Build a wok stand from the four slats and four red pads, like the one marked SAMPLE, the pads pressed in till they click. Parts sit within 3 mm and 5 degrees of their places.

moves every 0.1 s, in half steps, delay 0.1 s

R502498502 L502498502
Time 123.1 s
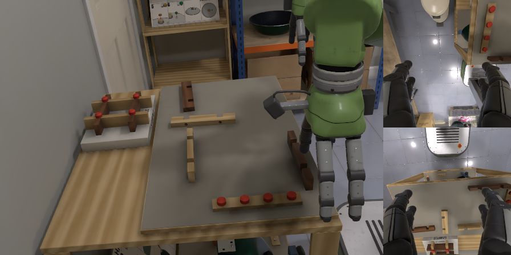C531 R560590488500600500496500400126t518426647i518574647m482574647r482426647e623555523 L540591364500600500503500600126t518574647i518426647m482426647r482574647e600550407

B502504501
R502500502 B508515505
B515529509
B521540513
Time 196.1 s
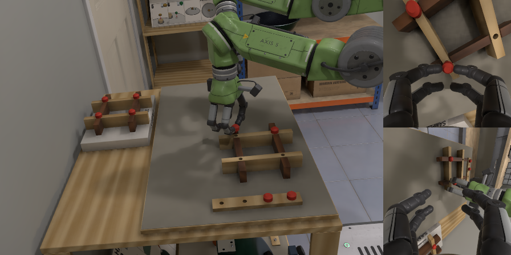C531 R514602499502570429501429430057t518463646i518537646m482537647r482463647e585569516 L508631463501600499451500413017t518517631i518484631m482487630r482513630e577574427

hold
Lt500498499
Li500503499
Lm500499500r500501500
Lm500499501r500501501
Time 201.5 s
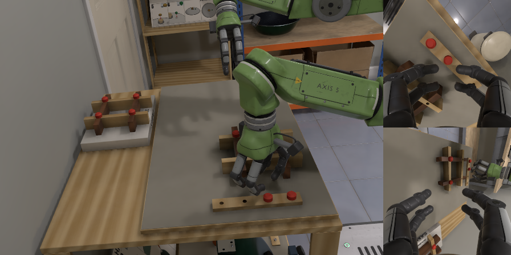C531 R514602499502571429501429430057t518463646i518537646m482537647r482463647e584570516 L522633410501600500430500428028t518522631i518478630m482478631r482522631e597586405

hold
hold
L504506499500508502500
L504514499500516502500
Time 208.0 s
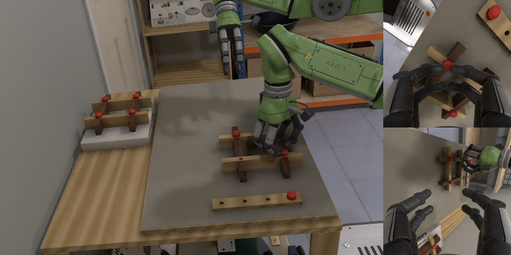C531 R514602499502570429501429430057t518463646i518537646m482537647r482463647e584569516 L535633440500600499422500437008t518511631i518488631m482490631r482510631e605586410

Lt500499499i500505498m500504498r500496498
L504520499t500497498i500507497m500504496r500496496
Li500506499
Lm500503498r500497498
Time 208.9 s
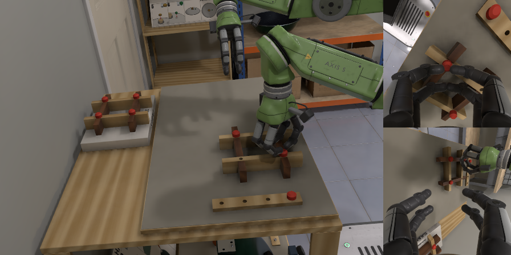C531 R514602499502570429501429430057t518463646i518537646m482537647r482463647e584569516 L535633440501600499422500437003t518509629i518491629m482494629r482506629e605585410

L505460449500510500500t500502501i500497501m500497500r500503500
L506474426500514500500t500506502i500491502m500493501r500507501
L506494412500518500500t500511502i500486502m500488501r500512501
L506512408500518500500t500511501i500487501m500487501r500513501
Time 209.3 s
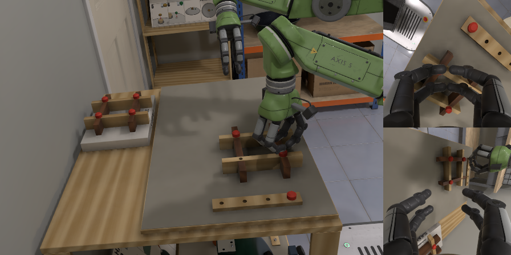C531 R515602499502570429501429430057t518463646i518537646m482537647r482463647e584569516 L536626428500600499417500444010t518513630i518487630m482489630r482511630e608584407

L505528419500516500500i500493500
L501536435500514500500
L501528462498508500500
L504518481498504500500
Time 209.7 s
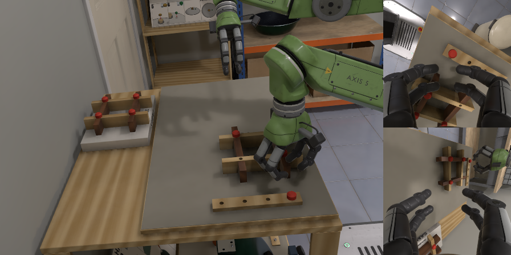C531 R514602499502571429501429430057t518463646i518537646m482537647r482463647e584569516 L536632413501600500412501453028t518522631i518478630m482479631r482522631e611588404

hold
hold
L502500498
L502500498
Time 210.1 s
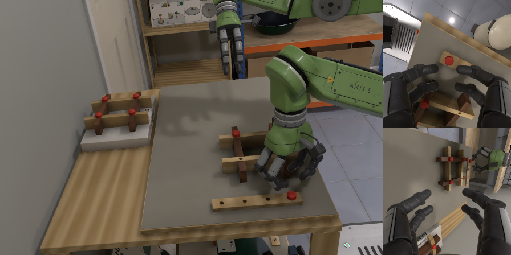C531 R515602499502570429501429430057t518463646i518537646m482537647r482463647e584569516 L537633411500600500411500454029t518522631i518478630m482478631r482522631e611589404

hold
L500506500500506500500
L500514498500514500500
L500528498500514502500
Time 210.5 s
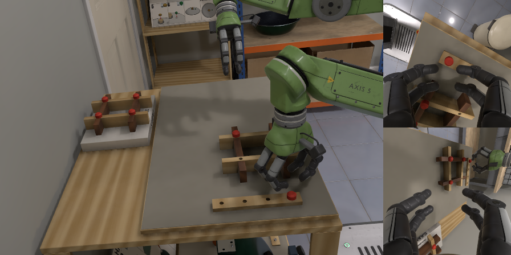C531 R514602499502571429501429430057t518463646i518537646m482537647r482463647e584569516 L536634411501600499410500457029t518522631i518478630m482478631r482522631e611589404

L500536498500512502500
L500532498
L500522500t500496500i500503500m500503500r500497500
L502512500t500494500i500505500m500505500r500495500
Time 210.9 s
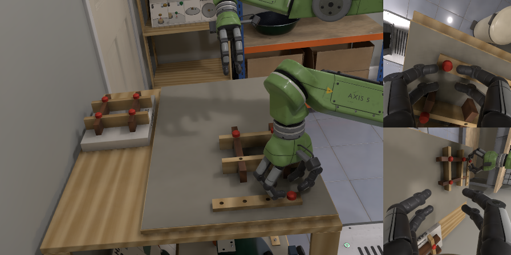C531 R514602499502571429501429429057t518463646i518537646m482537647r482463647e584569516 L536641411500600499407500463028t518522631i518478630m482478631r482522631e612592404

L502506500m500505500r500495500
Lt500497500i500505500m500505500r500495500
Lt500498500
Lt500502500i500501500m500501500r500499500
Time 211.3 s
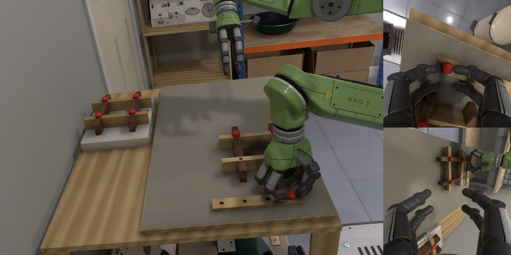C531 R515602499502571429501429430057t518463646i518537646m482537647r482463647e584569516 L536642411500600499407500463018t518517631i518483631m482484631r482516631e612593404

Lt500500499i500504498m500503498r500497498
Lt500498498i500506497m500505497r500495497
hold
L502498500t500496499i500506498m500505499r500495499
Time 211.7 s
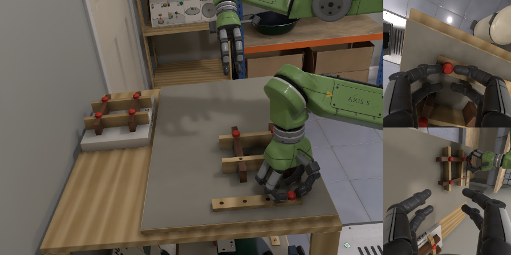C531 R514602499502570429501429430057t518463646i518537646m482537647r482463647e584569516 L536642411500600499407500463016t518517630i518485630m482488629r482512629e612593404

L502494500i500506498
L500486500t500495499i500506498
L500472500
L498458502t500496499i500505499m500499501r500501501
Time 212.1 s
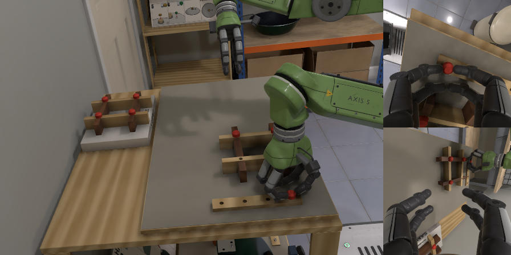C531 R514602499502571429501429430057t518463646i518537646m482537647r482463647e584569516 L536641411500600499407500463016t518516631i518485630m482491628r482509628e612592404

L493448511t500498499i500504499m500498501r500502501
L483448523r500503501
L467460539i500503499m500498501
L451478557m500498501r500502501
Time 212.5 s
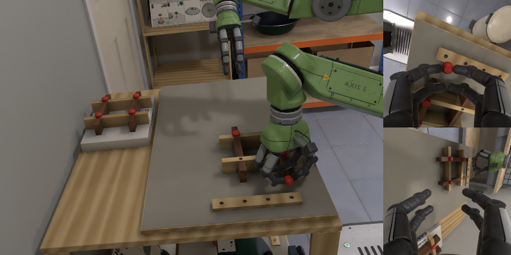C531 R515602499502571429501429430057t518463646i518537646m482537647r482463647e584569516 L533630415499600499407499463016t518516631i518485631m482490629r482510629e606587405

L439490571t500498499i500502499m500498501
L436496577r500501501
L438498577t500499499
L445502570
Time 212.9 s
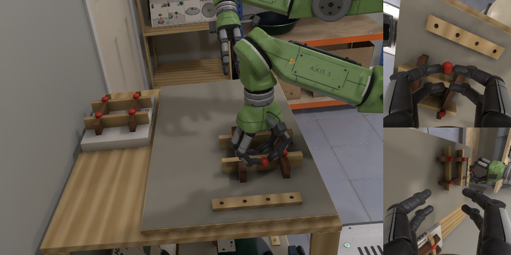C531 R514602499502571429501429429057t518463646i518537646m482537647r482463647e584569516 L522629427500600499407500463016t518516631i518484631m482488630r482512630e595584410

L457506552r500501500
L470512534m500499500
L486512516
L497510505
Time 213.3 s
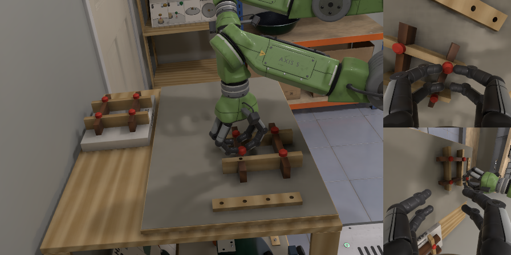C531 R514602499502571429501429429057t518463646i518537646m482537647r482463647e585569516 L512631440501600499407500463017t518517631i518485631m482488630r482513630e584581416

hold
Le494516501
L502500498
Lm500501500
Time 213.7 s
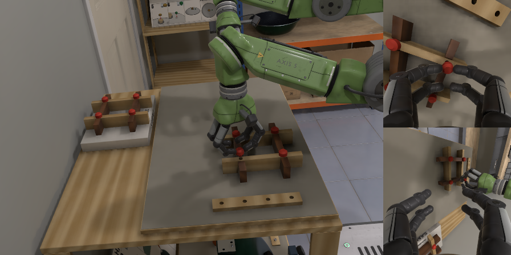C531 R515602499502570429501429430057t518463646i518537646m482537647r482463647e585569516 L511632440500600499407500463017t518517631i518485631m482487630r482513630e584582416

Li500503499
Lr500499500
L502500498
L504502497
L504504497i500502499
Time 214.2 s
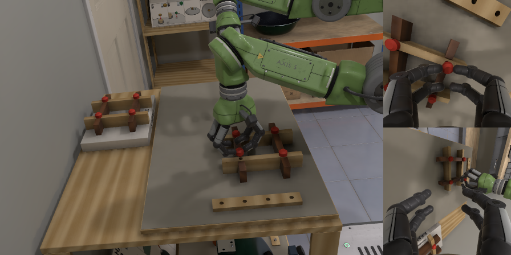C531 R514602499502570429501429430057t518463646i518537646m482537647r482463647e585569516 L511632440500600499407500463016t518517631i518485631m482488630r482512630e584583416

L504506497m500499500r500501500
L502510498
L502512500
L502510500
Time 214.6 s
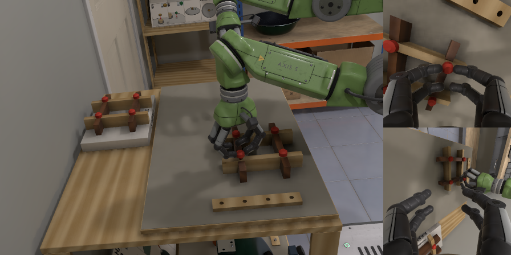C531 R514602499502570429501429430057t518463646i518537646m482537647r482463647e585569516 L512634440500600499407500463016t518517631i518485631m482488630r482513630e584583416

L504508497i500503499m500501500r500499500
L504502497500500500500
hold
L502500500
